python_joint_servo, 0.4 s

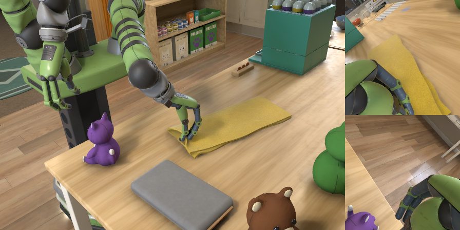R joints -15 12 -18 112 -46 53 87, 545 -354 218, -12 23 -97, 43 -87 -26, 43, tips 15 12 146, 23 69 144, 7 70 144. L joints -46 86 -37 41 -15 80 112, 719 -102 41, 2 0 -100, -28 -96 -1, 7, tips 15 -26 147, 23 -47 144, 6 -49 144. Torso joints 438. Camera 1297 -665 613, -64 56 -53, 69 72 -6
right.servo_j([-0.256, 0.206, -0.315, 1.953, -0.805, 0.927, 1.514])
right.gripper.move(0.043)
right.move_thumb(0.015, 0.012, 0.146)
right.move_index(0.023, 0.069, 0.144)
right.move_middle(0.007, 0.070, 0.144)
left.servo_j([-0.797, 1.500, -0.639, 0.709, -0.262, 1.404, 1.950])
left.gripper.move(0.007)
left.move_thumb(0.015, -0.026, 0.147)
left.move_index(0.023, -0.047, 0.144)
left.move_middle(0.006, -0.049, 0.144)
torso.move(0.438)

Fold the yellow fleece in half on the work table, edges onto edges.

right.move_index(0.023, 0.070, 0.144)
left.servo_j([-0.792, 1.517, -0.636, 0.703, -0.259, 1.392, 1.959])
left.gripper.move(0.005)
left.move_thumb(0.015, -0.027, 0.147)
left.move_index(0.023, -0.045, 0.143)
